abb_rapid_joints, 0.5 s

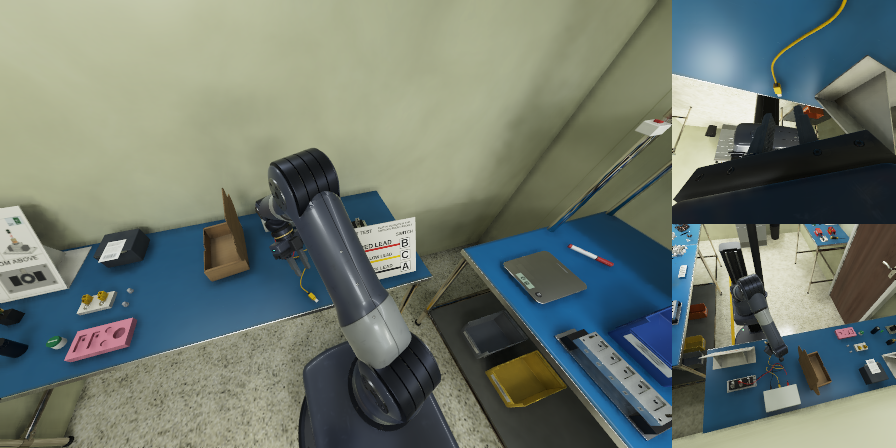R joints -19 53 76 -2 89 -19, 420 117 100, -56 -24 -79, 58 -80 -17, 30. Torso joints 532. Base. Camera 17 130 737, 65 -20 -74, -30 -95 0
MoveAbsJ [-19.3,52.9,76.1,-2.4,88.8,-19.2], vmax, fine, tool0;
g_MoveTo 29.9;
Set_torso [532.5];
Set_base [0.0,0.0,0.0];

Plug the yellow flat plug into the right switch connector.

MoveAbsJ [-23.2,58.1,81.4,-5.7,88.3,-5.1], vmax, fine, tool0;
g_MoveTo 34.9;
Set_base [-0.1,0.0,0.0];
